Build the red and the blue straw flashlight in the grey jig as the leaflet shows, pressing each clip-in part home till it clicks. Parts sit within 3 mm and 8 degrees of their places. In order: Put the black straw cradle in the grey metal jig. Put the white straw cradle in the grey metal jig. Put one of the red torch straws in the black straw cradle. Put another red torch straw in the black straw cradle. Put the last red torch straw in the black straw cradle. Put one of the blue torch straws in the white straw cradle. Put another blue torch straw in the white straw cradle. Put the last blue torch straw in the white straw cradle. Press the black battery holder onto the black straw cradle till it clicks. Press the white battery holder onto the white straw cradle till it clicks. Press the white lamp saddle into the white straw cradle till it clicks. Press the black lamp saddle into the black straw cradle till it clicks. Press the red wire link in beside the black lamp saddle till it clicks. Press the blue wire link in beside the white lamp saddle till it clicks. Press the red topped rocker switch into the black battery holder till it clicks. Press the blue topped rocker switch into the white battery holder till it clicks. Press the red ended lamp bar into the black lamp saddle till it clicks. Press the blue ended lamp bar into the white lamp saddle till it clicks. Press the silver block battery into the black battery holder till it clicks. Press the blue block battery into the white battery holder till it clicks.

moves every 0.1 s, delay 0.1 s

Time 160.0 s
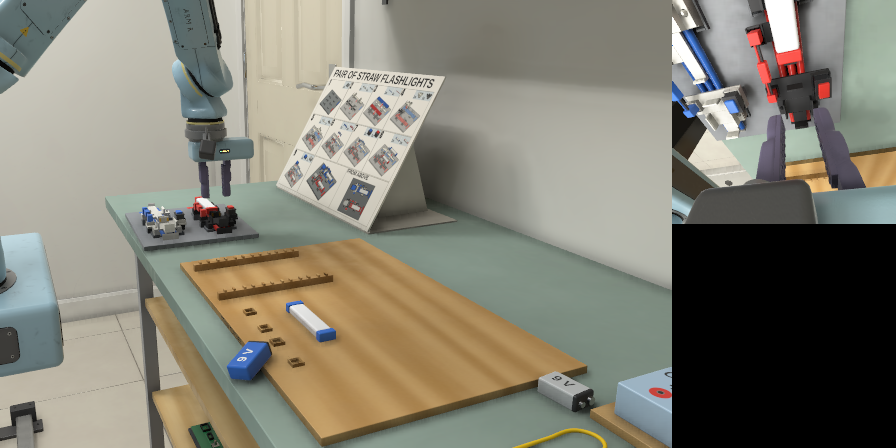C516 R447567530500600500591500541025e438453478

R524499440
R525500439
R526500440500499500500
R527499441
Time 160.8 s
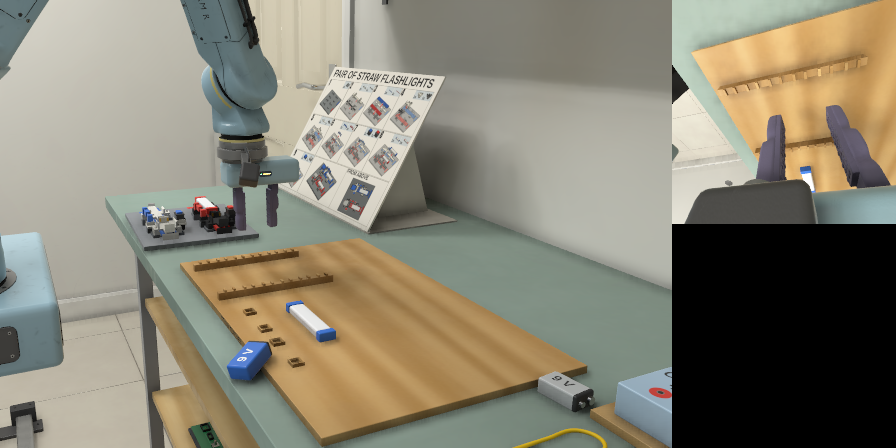C516 R470566478500600500590500543035e444446442

R525501441
R525503442
R523505446499499500500
R518507453
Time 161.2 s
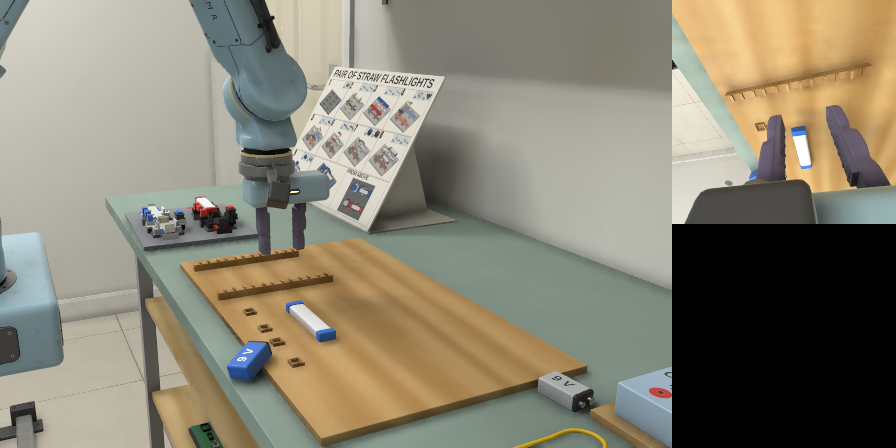C516 R482567450500600500590500544035e446449421

R514509463
R510511473500500500500
R506512485
R502511495
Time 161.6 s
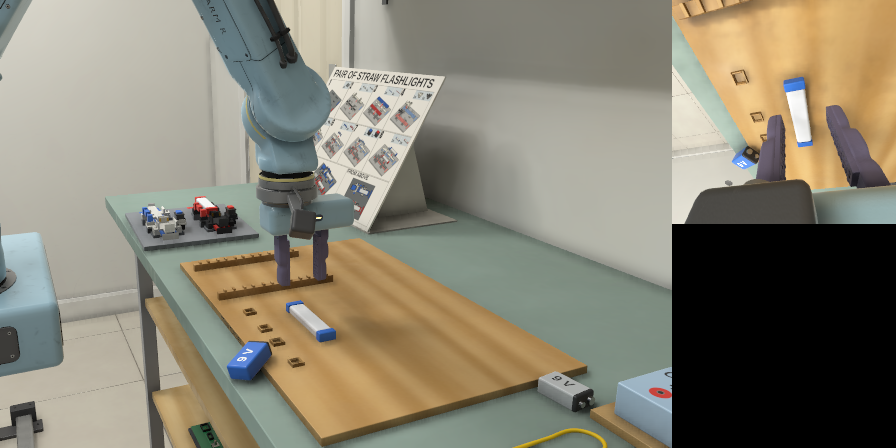C516 R487570436500600500589500545035e447452414

R500507500
hold
R500500500
hold
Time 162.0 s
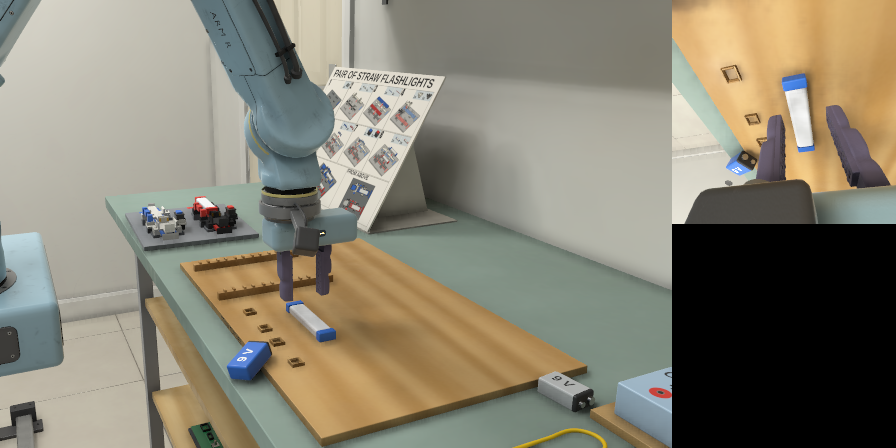C516 R488574435500600500589500545035e450454414

R500500500500500500494
R500503500
R500507500
R500509500500501500500
R500508501
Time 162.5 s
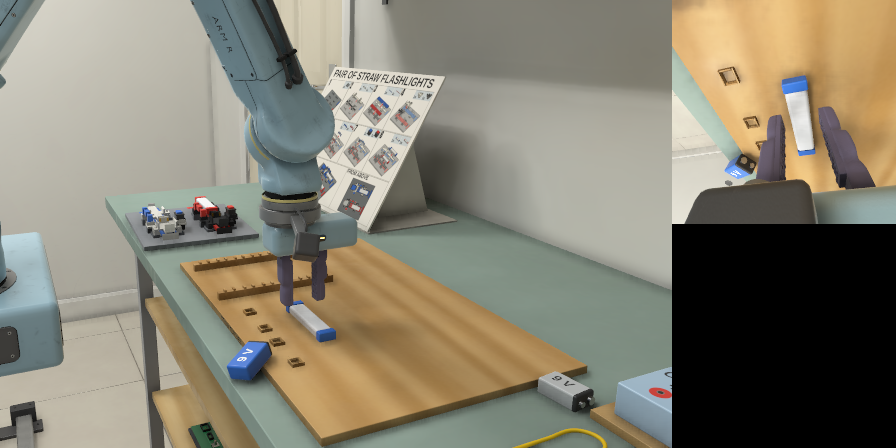C516 R488576435500600500590500544029e451455414

R500507500
R500507500
R501506501
R502505501
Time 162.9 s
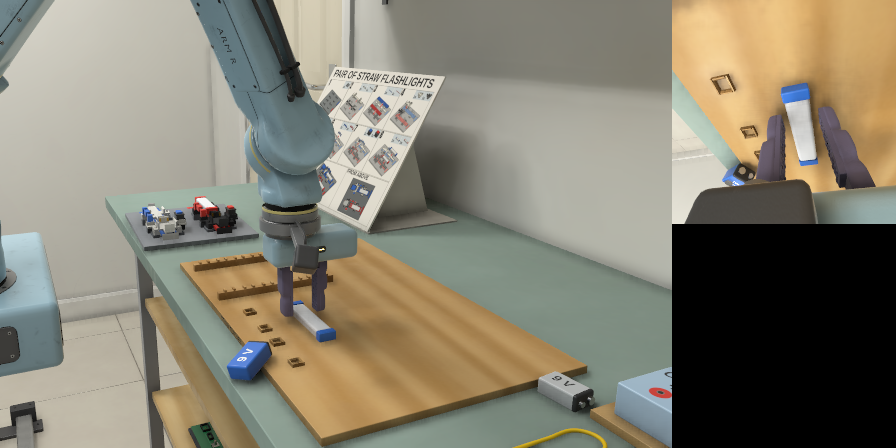C516 R488579435500600500590500544029e453456415

R502503501
hold
R501500500
R501500500500500500471
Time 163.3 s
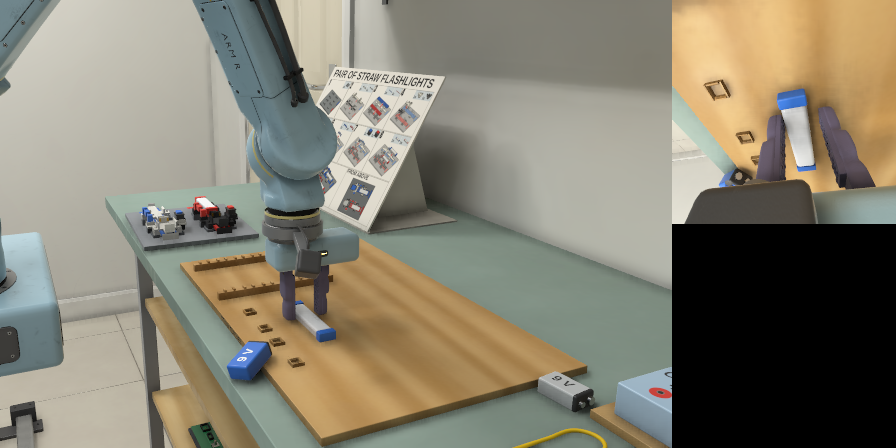C516 R489580435500600500590500544029e454457415

hold
hold
hold
hold
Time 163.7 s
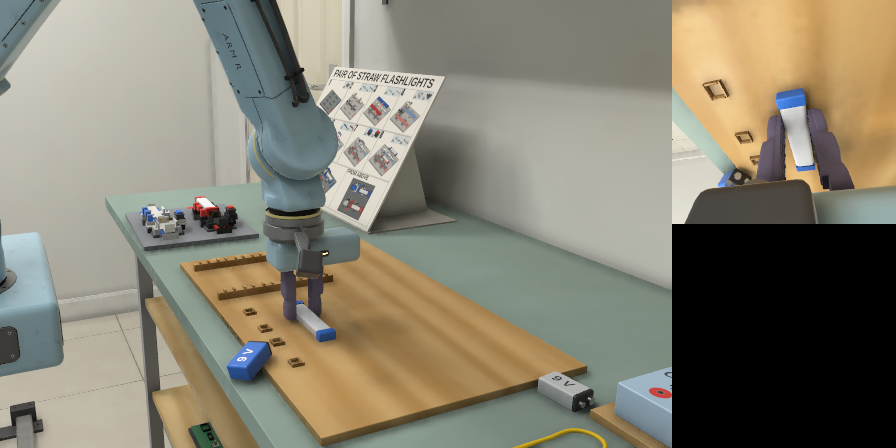C516 R489580435500600500590500544020e454458415

hold
R500493500
R499486501
R495479506
R490476515
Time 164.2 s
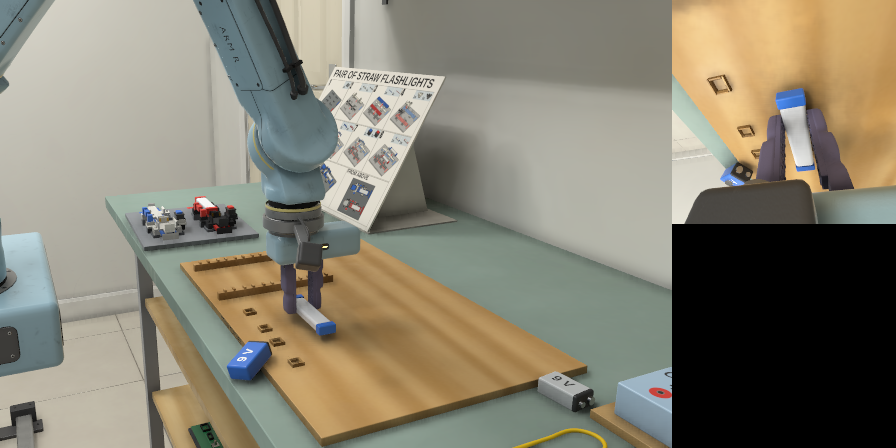C516 R489577435500600500590500544019e452456415

R481478531
R472484545
R467492553
R464497554500501500500
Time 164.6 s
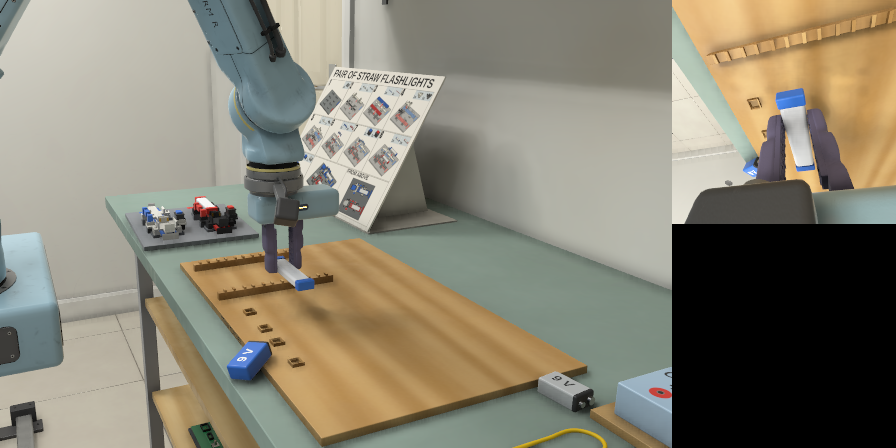C516 R479567451500600500590500544019e444447427

R463499554
R463500554
R464500555
R464500556
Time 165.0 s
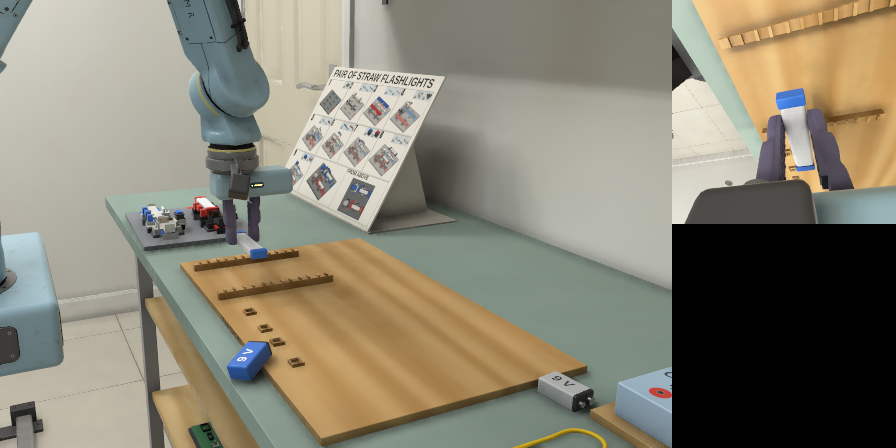C516 R463567474501600499590500543019e440444446

R464499556
R463499556501501500500
R464499556
R465500555e490506536
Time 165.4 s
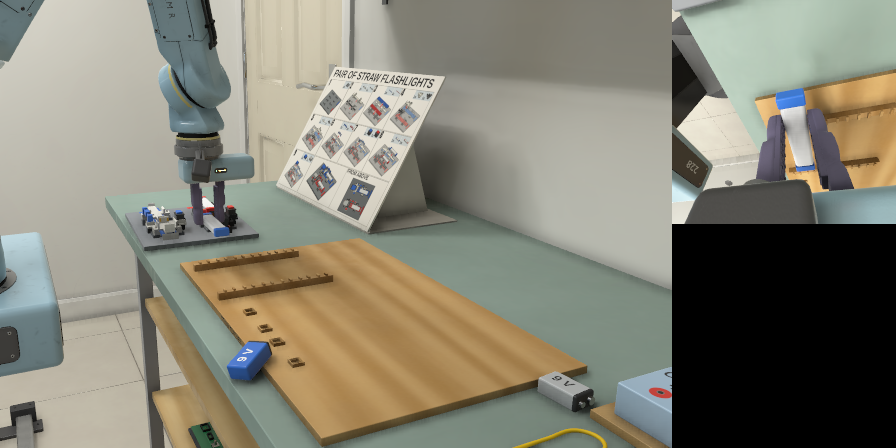C516 R449567495501600500590500543019e436443460

R465501554
R465502555
R464501556500501500500
R465502554
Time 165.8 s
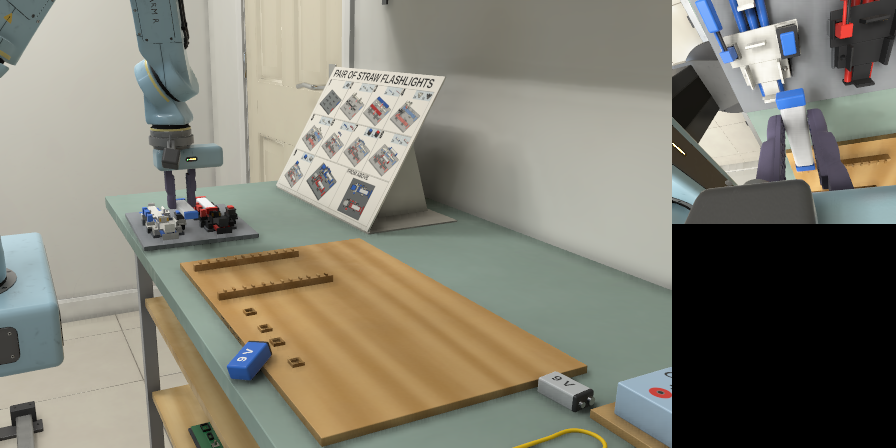C516 R432567522501600500591500542019e429448480

R467502551
R472503546
R478504536
R483507527
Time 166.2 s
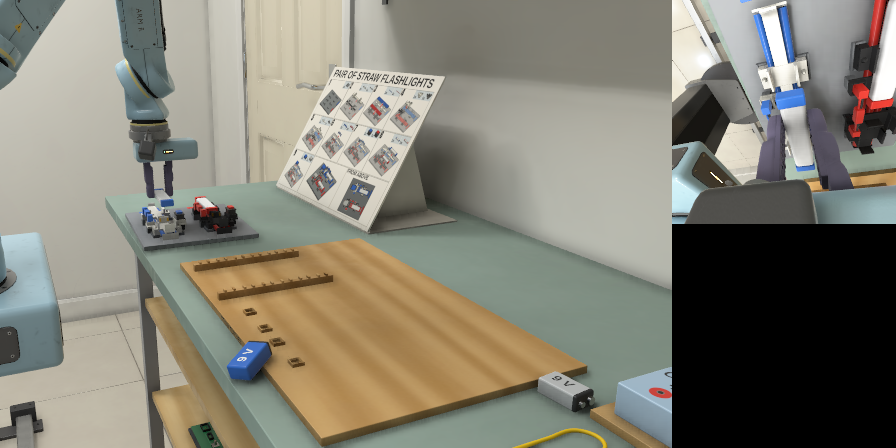C516 R420568541501600500591500542019e424452491

R490509516
R496510507
R500506502
hold
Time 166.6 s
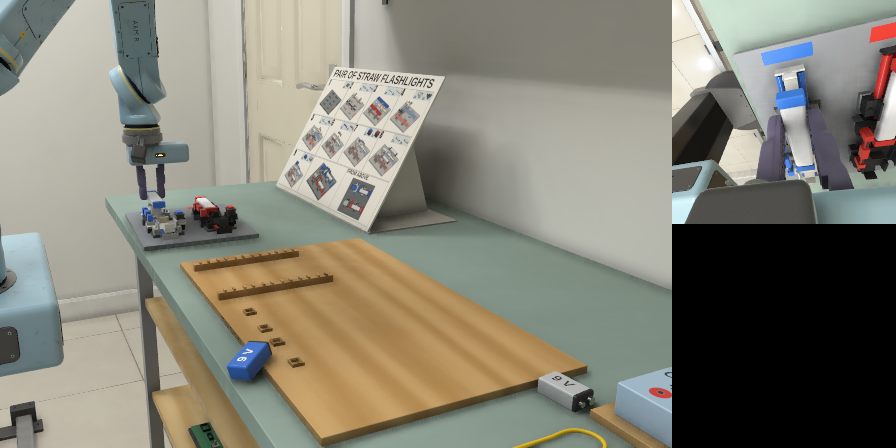C516 R415572549501600500591500541019e422457498

R500500500
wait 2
R501502500499500500500
R501504499499501500500
R501505500
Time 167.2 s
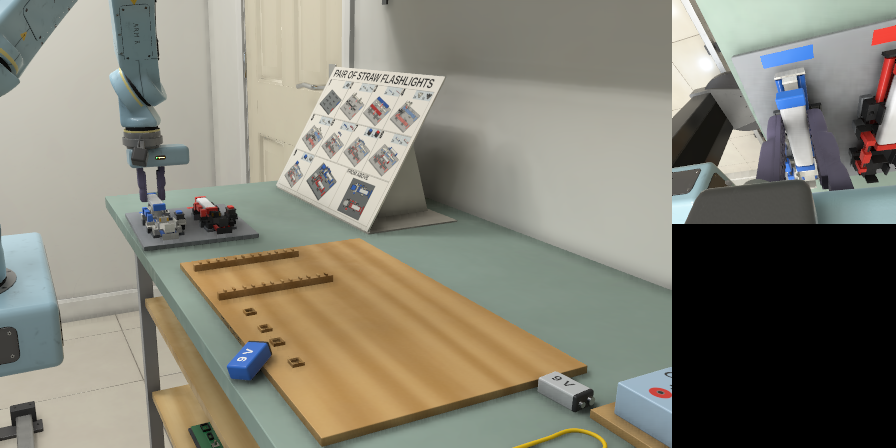C516 R415572549501600500591500542019e423458499

R500504500
R500505500
R500505499
R500505500
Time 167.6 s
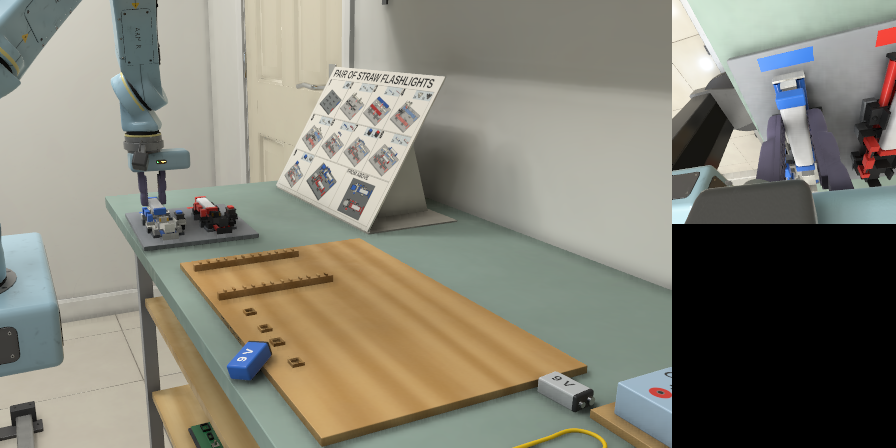C516 R415575549501600499591500541019e423459500

R500504500
R500505500
R500505500
R500505500
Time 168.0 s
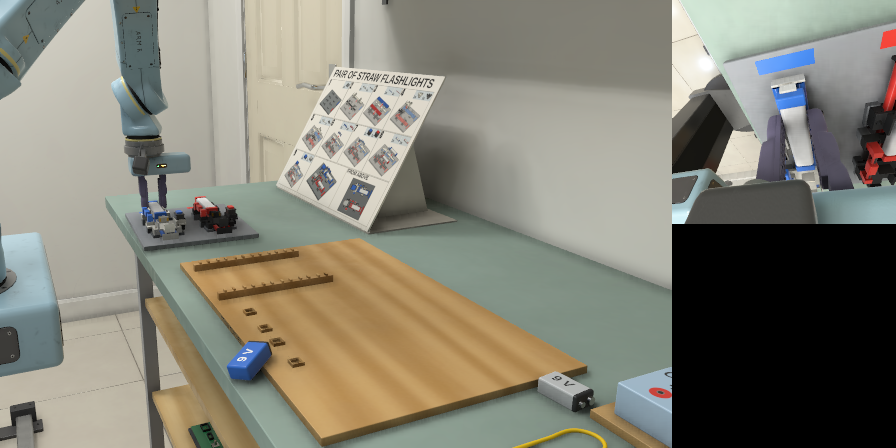C516 R415576549501600499591500541020e423460501

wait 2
R499503499
R499501499500500501514
R499500499500500501505
R499500500500500500500
hold
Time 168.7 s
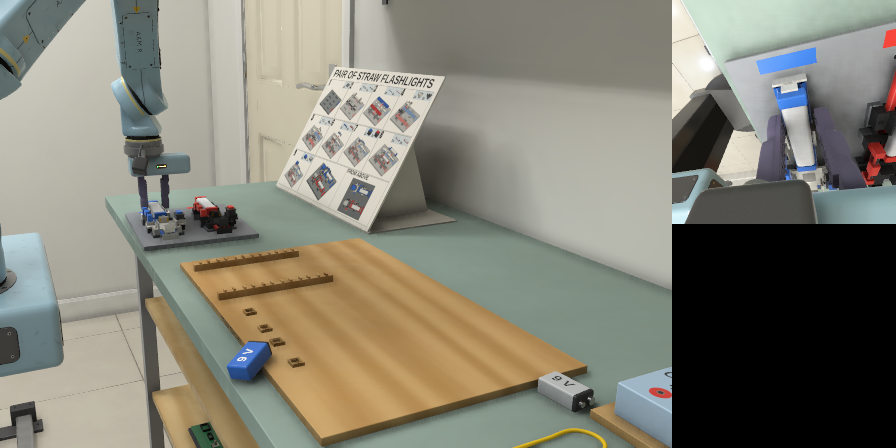C516 R415576549500600499591500541025e423460501

hold
R500498500
R499496499
R499490499
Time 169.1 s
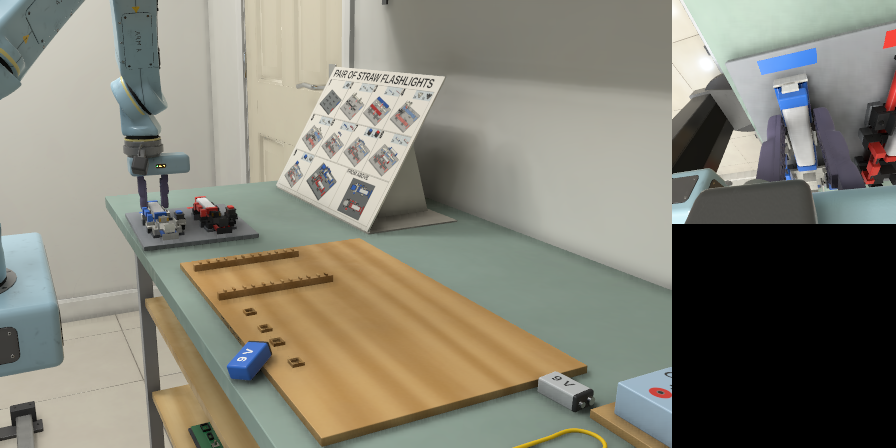C516 R415576549500600499591500541025e423459501

R502485498
R509483492500503500500
R518484482500507500500
R530487469500511500500
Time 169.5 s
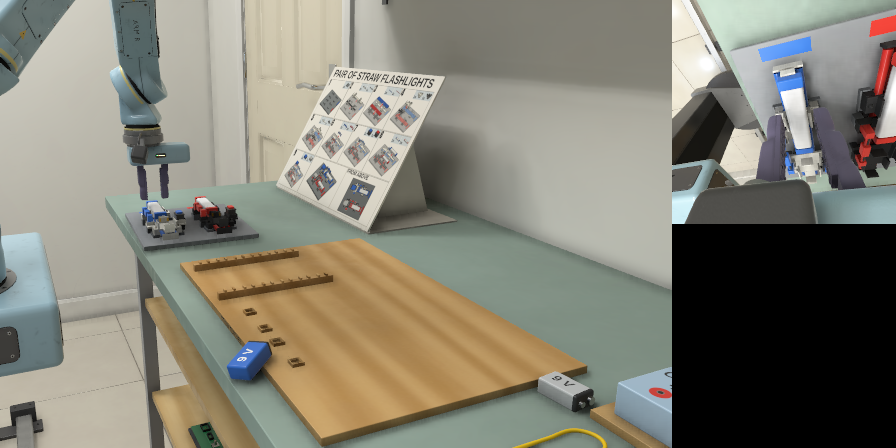C516 R417569546500600499592500538025e423454494

R539492459500515500500
R544496454500519500500
R545498453500522500500
R544499453500523500500
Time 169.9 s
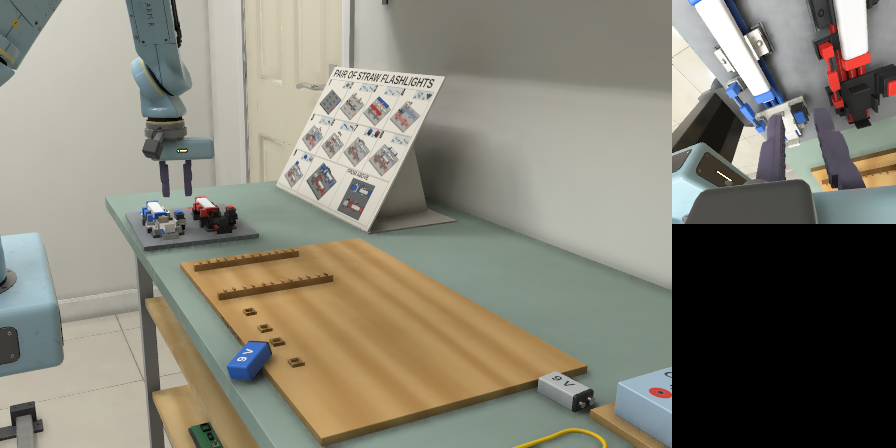C516 R434566529500600500599500514025e429448480

R545499451499525500500
R545499450499527500500
R546499451500528500500
R545500452500529500500
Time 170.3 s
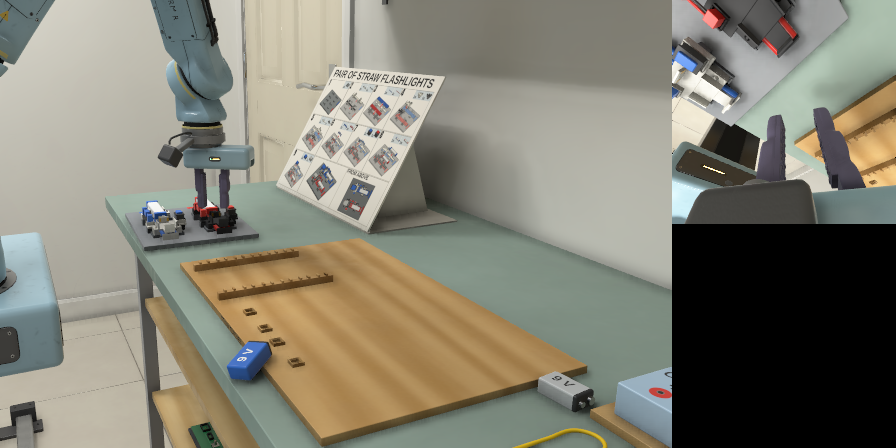C516 R453566508500600499597500476025e435446467

R545501452500530500516
R546501451500531500500
R547500450500532500500
R546500450500532500500e517506472
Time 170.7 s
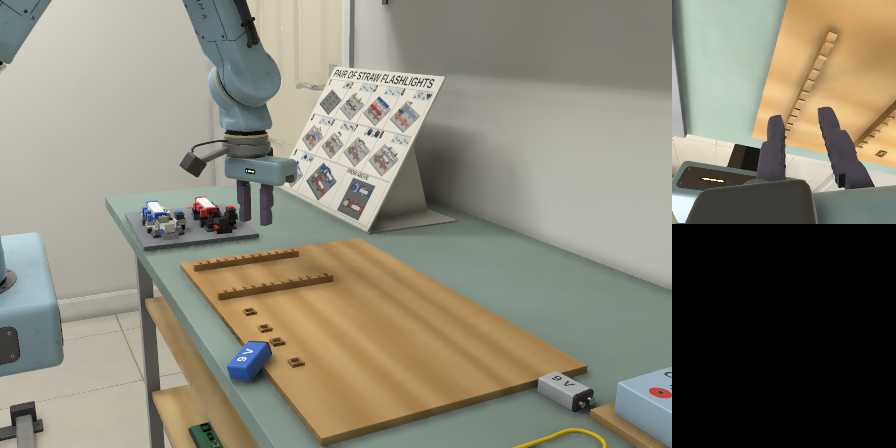C516 R471566489499600500580500440033e440446458

R546500451500532500500e517508473
R546501451500532500500e517509477
R546501451499532500500e518511480
R546502452499532500500
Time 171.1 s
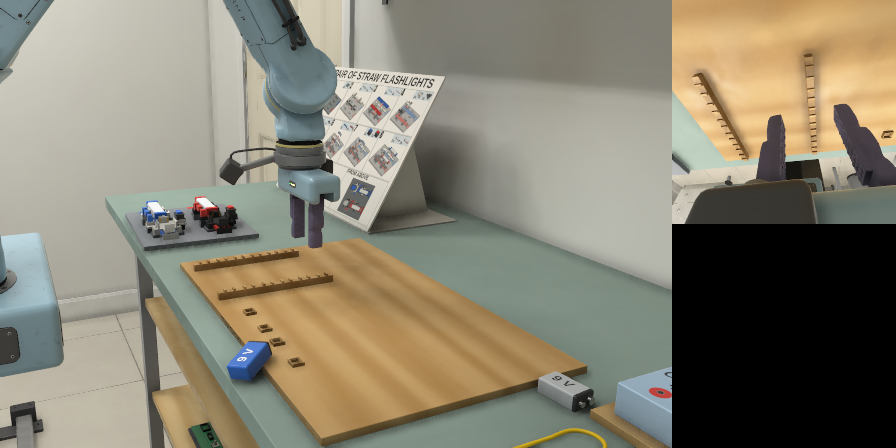C516 R493566465499600500537501407041e450451445

R547501452500531499500
R547501451500531499500
R546501451500531500500
R544502453500529500500
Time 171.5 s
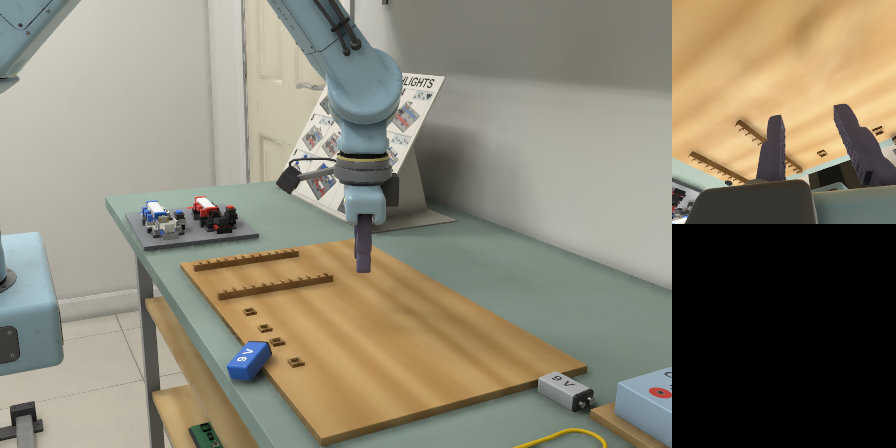C516 R514566444499600500491500400041e458458437

R544501453499528499500
R544500452499527499500
R545499452500526500500
R543500453500522500500
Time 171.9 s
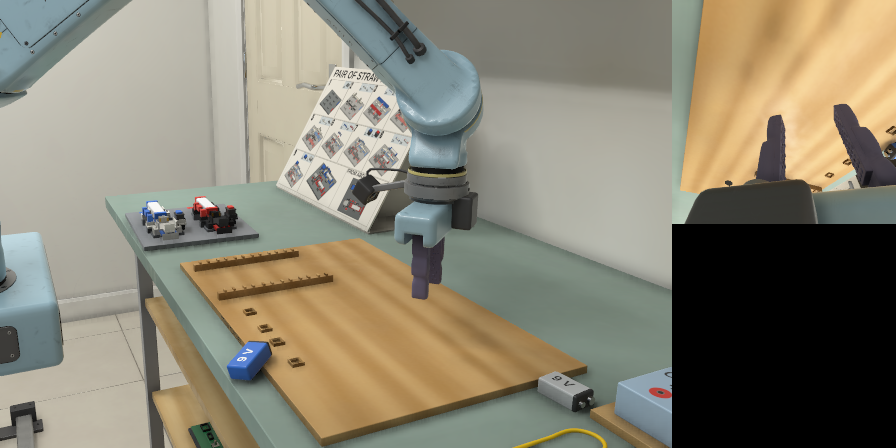C516 R531567427500600500455500411041e465467433

R542501455500519499500
R538502460500516499500
R532503466500513500500
R528505471500511500500
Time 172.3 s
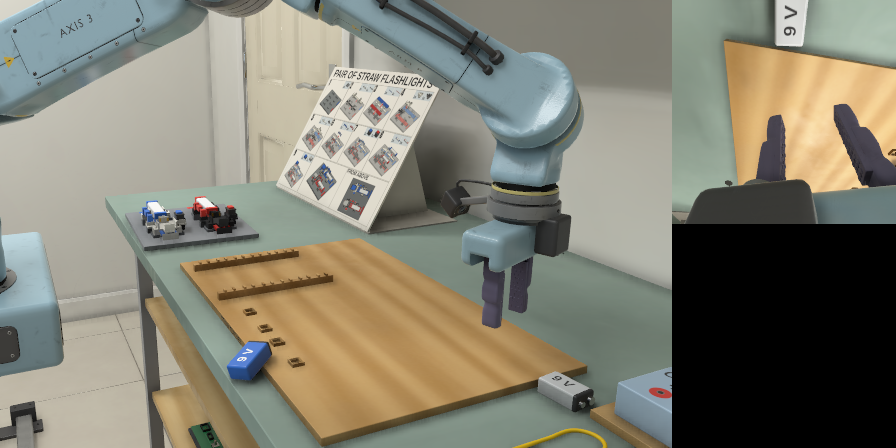C516 R548567407499600500431500428041e475484424

R524509476500509499500
R520512482500507499500
R512513489500505499500
R505511495
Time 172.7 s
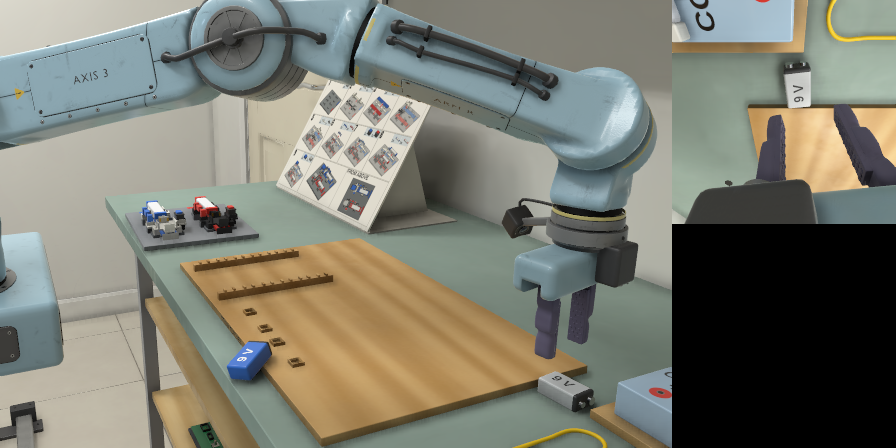C516 R559571396499600500421500439041e482508417

R501505499
R501502500500500500500
hold
hold
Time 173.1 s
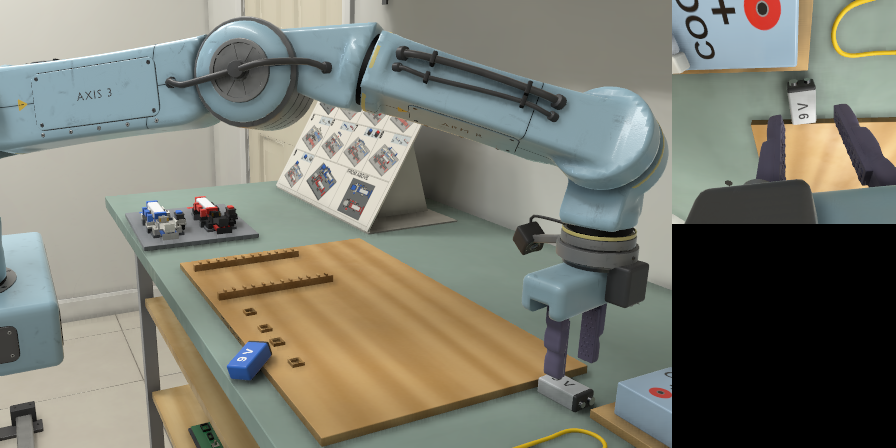C516 R560573396500600501420500440041e482509416

R499505500499503500494
R498509501499505500500
R498510502500505500500
R499509501
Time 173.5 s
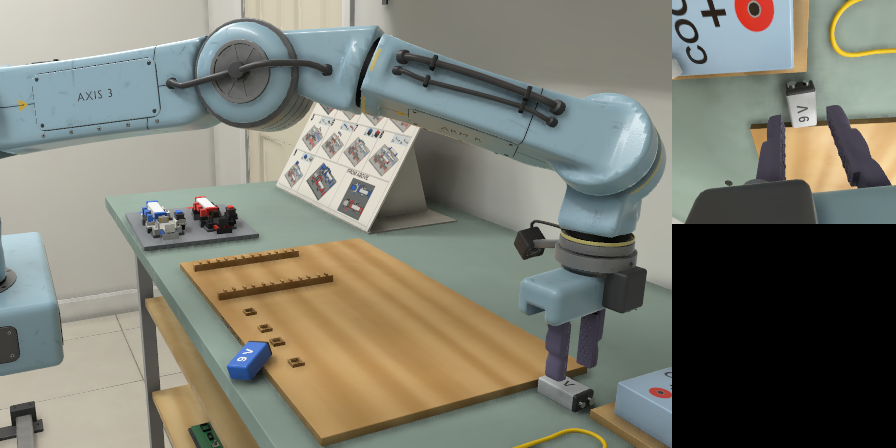C516 R560576396500600500417500444035e482509417

R499509500500501500500
R498509500
R498505500
R499502500
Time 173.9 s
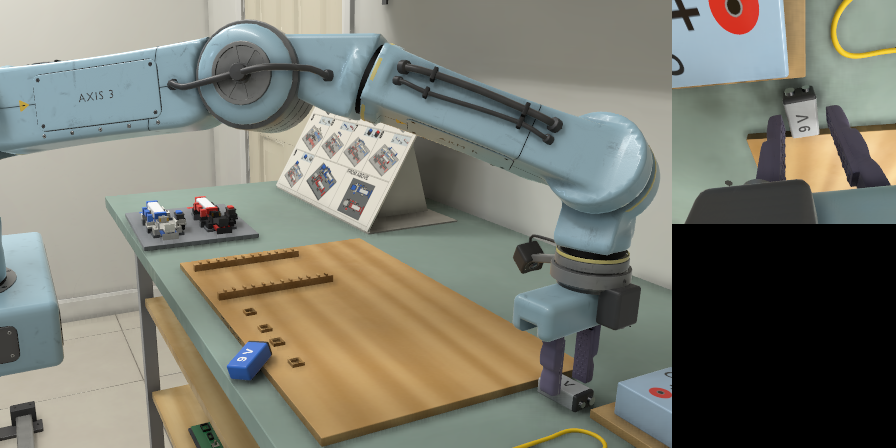C516 R559579396500600500416500445035e482509417

hold
hold
R500500500500500500465
hold
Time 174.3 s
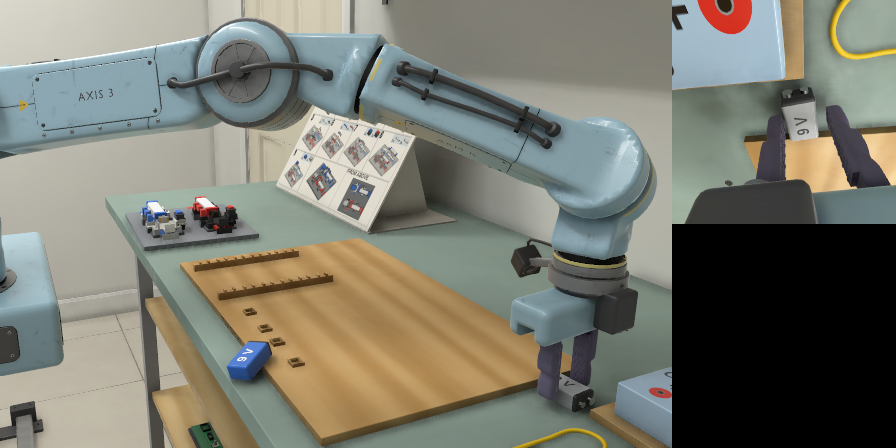C516 R559580396500600500416500445035e482509417

hold
hold
hold
hold
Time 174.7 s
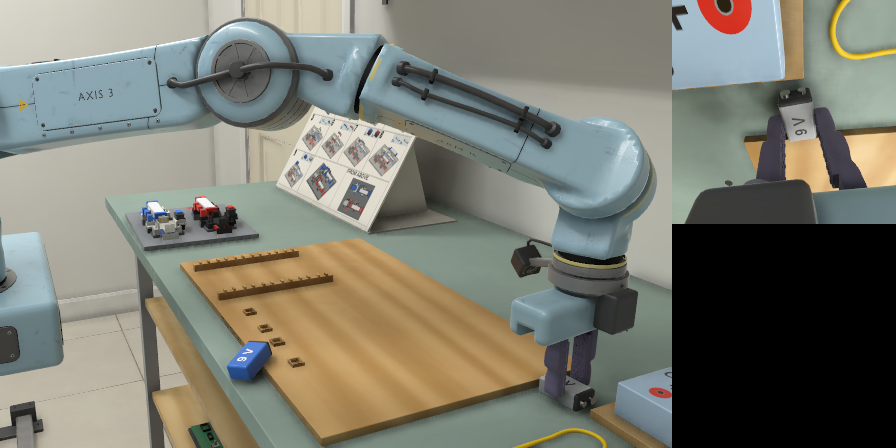C516 R559580396500600500416500445025e482509417

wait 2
R500493500
R500485501
R496477504500496500500
R491474509500492500500
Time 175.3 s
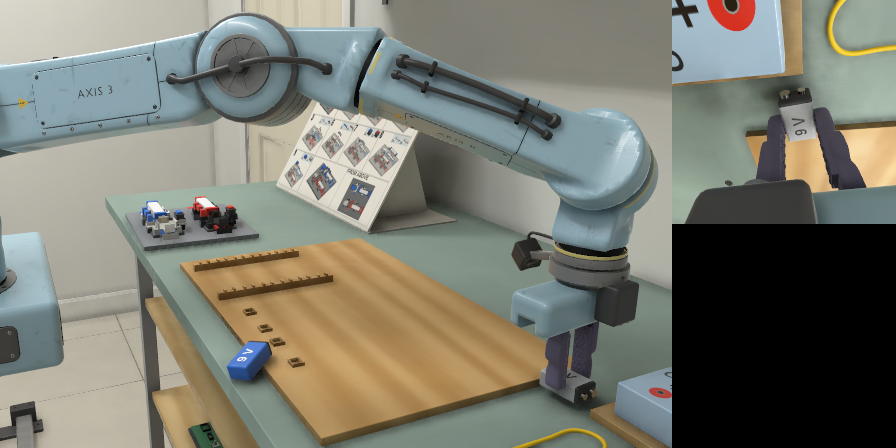C516 R558576396500600500417500445025e481505418

R484477519500489500500
R477481527500486500500
R473486532500484500500
R469491538500480500500
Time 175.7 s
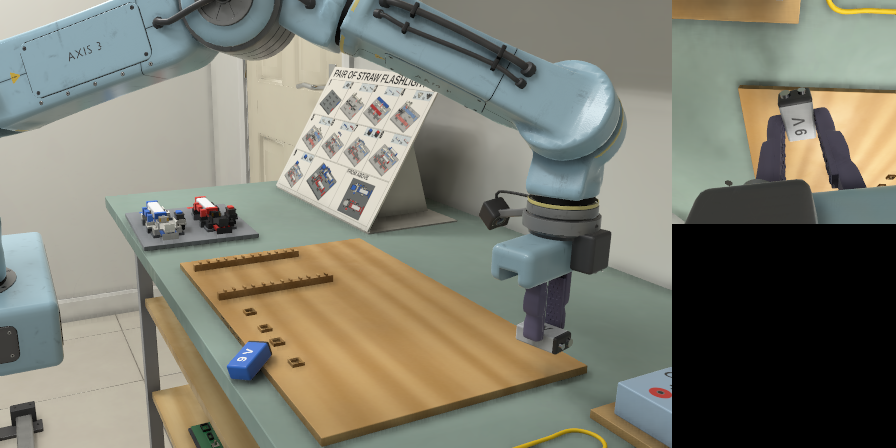C516 R551566405500600500428500430025e475484424

R465495543500477501500e479459516
R462498547500473501500e478463515
R461499548500470501500e478467516
R460500550500467500500e479471516
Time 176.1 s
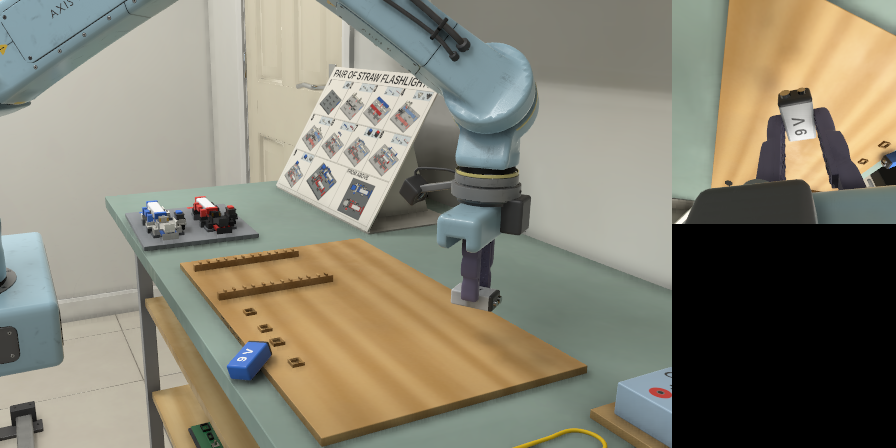C516 R537565422500600500453500412025e468471430

R460499550500465500500e479473515
R457499551500463500500e479475515
R456499550500463501500e480478514
R456500550500463501500e482482515
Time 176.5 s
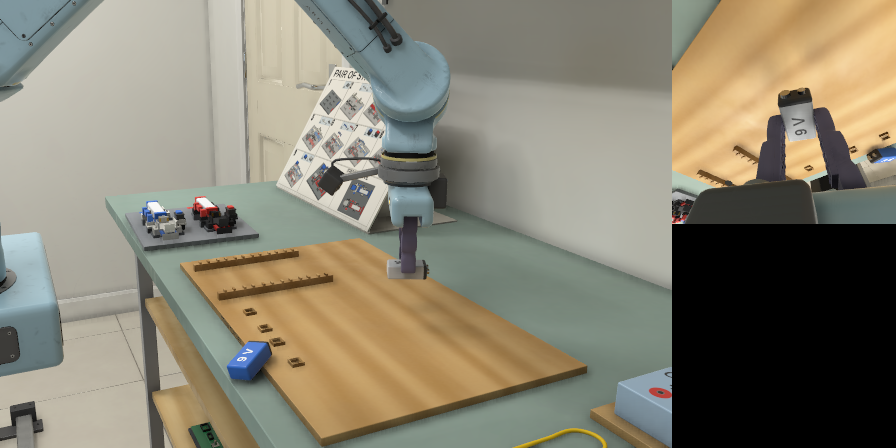C516 R517565446500600500511500401025e457457438

R458501551500463500500e484486516
R459501552500461500500
R459500551500461500500
R460499551500462500500
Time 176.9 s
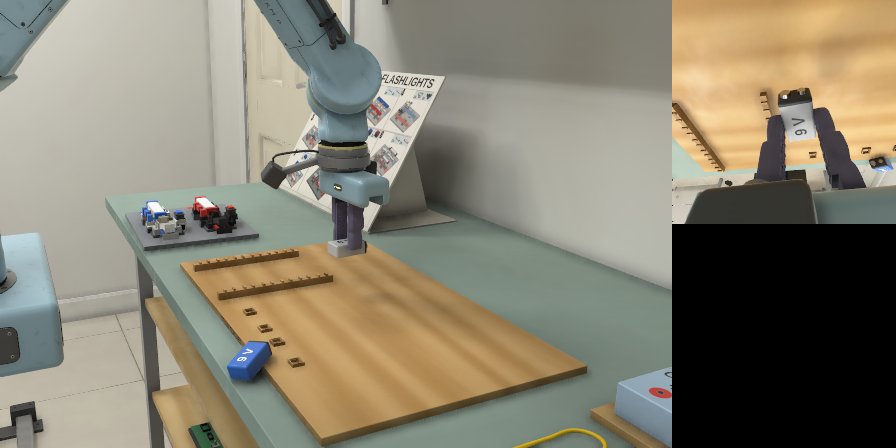C516 R499565468500600500563500423025e450451445

R460498551500463500500
R460498549500464501500
R459499549500465501500
R458500550500467500500
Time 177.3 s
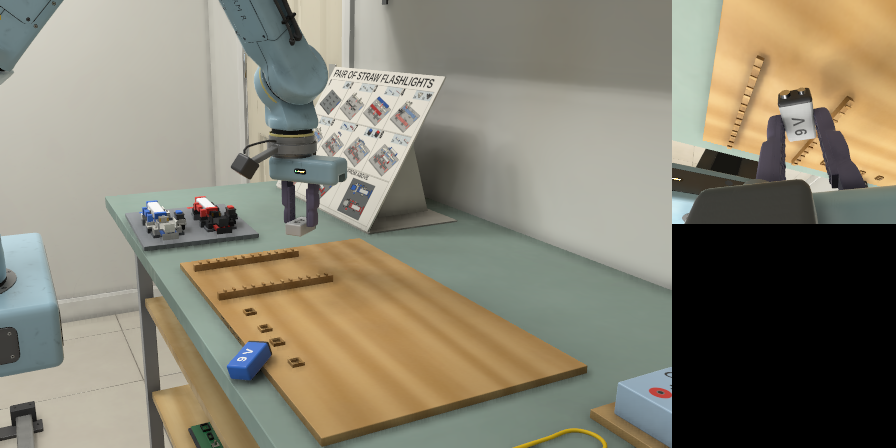C516 R481564489500600500595500468025e445449455

R460501550500469500500
R460501550500471500500
R461500548500474500500
R463500543500478500500
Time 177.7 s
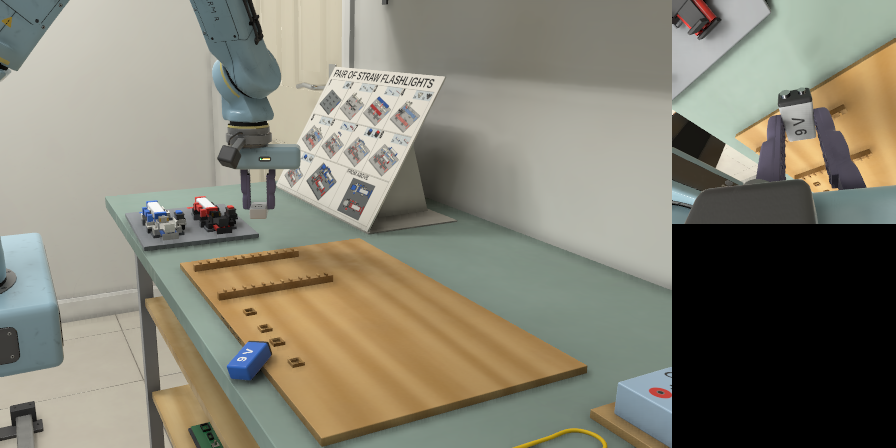C516 R465565508500600499600500509025e442449464

R467503538500482500500
R474505532500487500500
R481506525500490500500
R488508516500494501500
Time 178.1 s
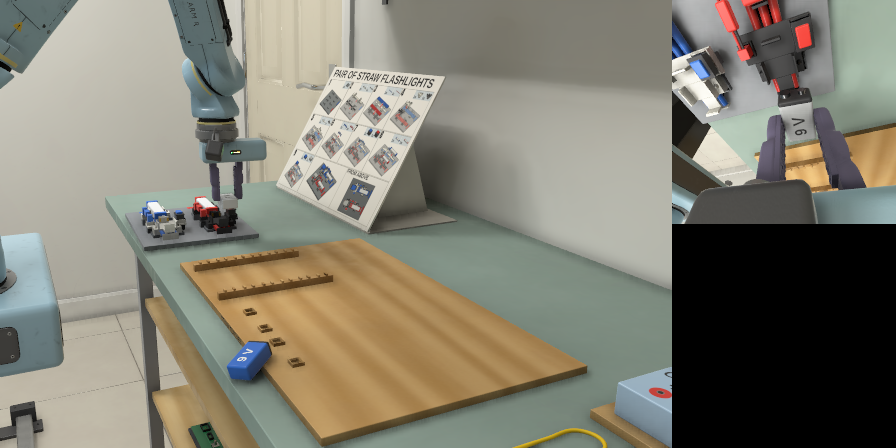C516 R451566525501600499593500536025e439451475

R494510506
R498506502501499500500
hold
hold
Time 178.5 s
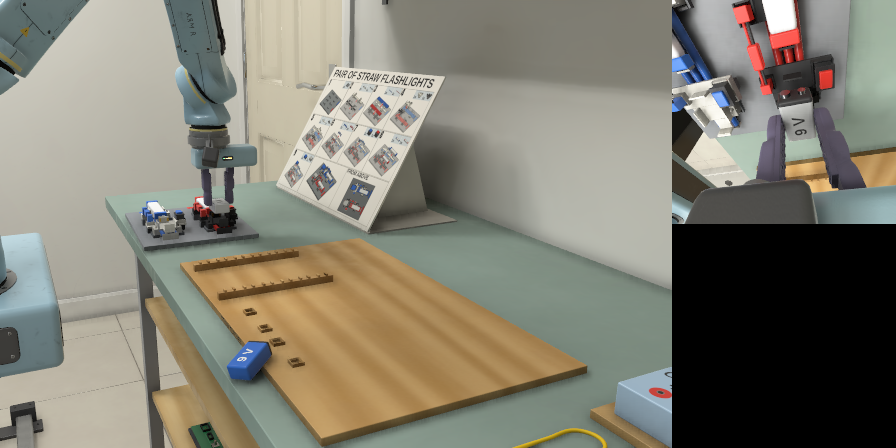C516 R448569529500600500591500542025e439454479

hold
R501503500500501500500
R501505500
R500506500
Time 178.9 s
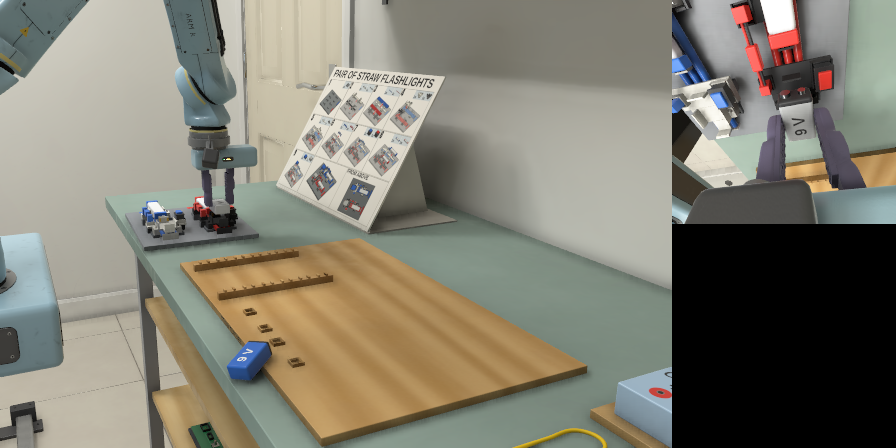C516 R448570529500600500591500541025e439454480

R500505500
R500504500
R500504500
R499505500
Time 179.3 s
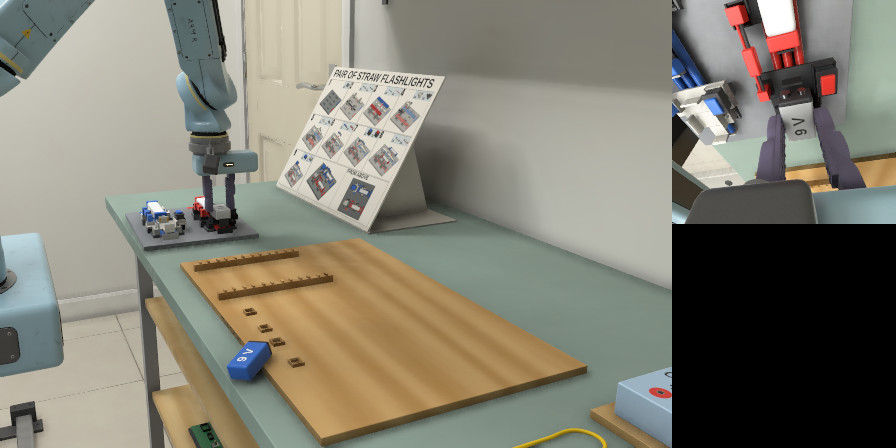C516 R448572529500600500591500541025e440455481

R499505499
R500506499
R500506500499500500500
R500507500
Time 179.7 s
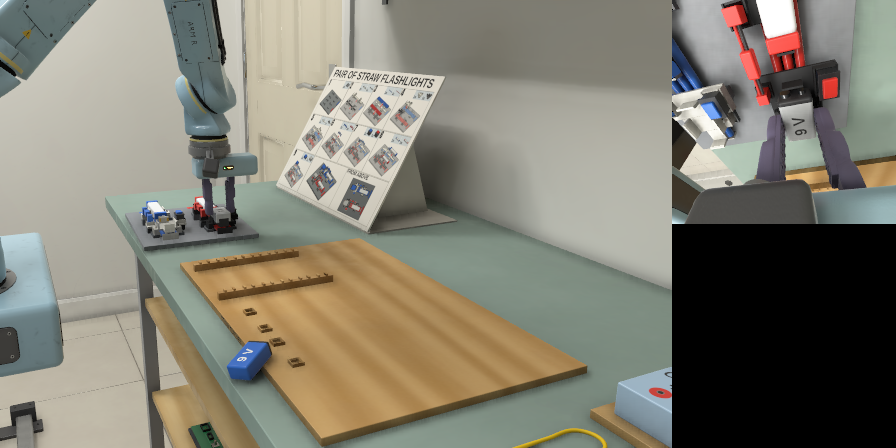C516 R448573529501600500591499541025e440456482

R499506500
R499506500
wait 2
R499503499
R499501500500500501515
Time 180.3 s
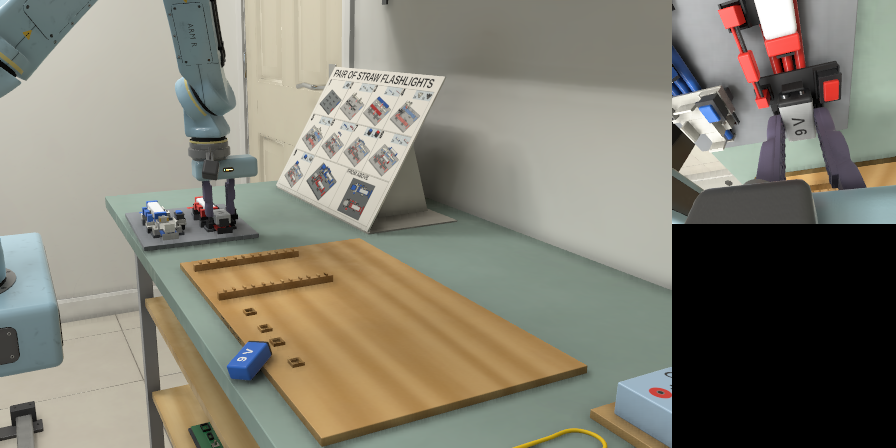C516 R448574529501600500591499540025e440457482

R499501500500500500506
hold
hold
hold
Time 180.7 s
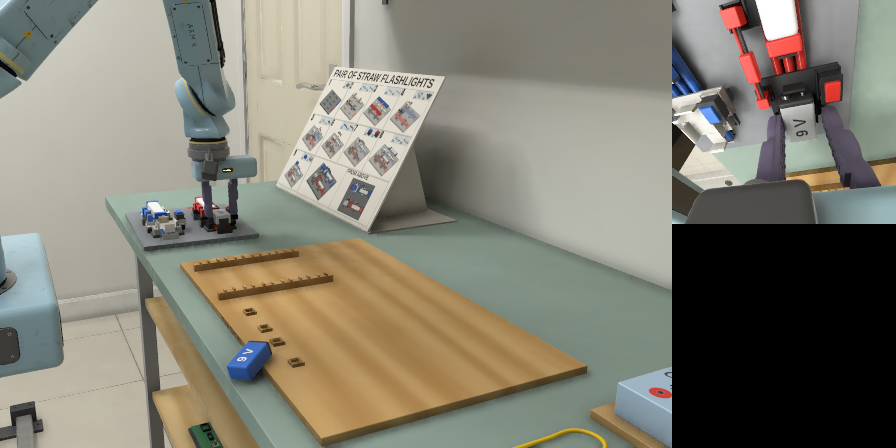C516 R448574529501600500591499540031e440457483

R499498500
R499496500
R499490499
R501485498500501501500
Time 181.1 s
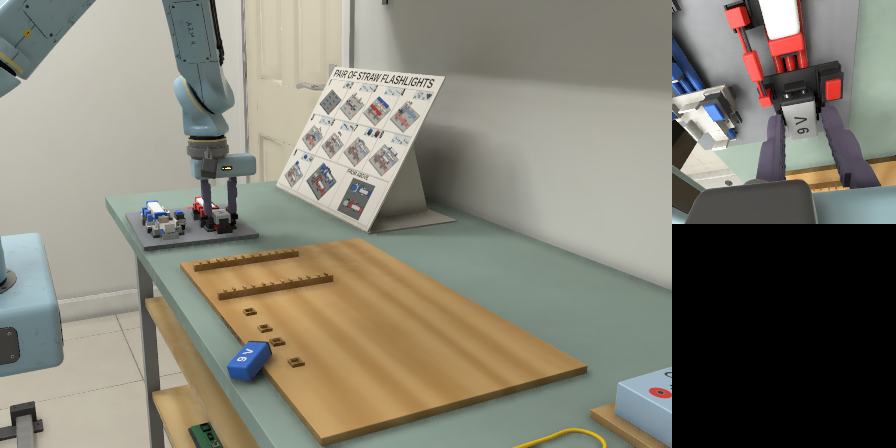C516 R447572529501600500591499541031e439455481

R503485490499505501500
R505490481499511500500
R508493470499518500500
R511496461499525501500
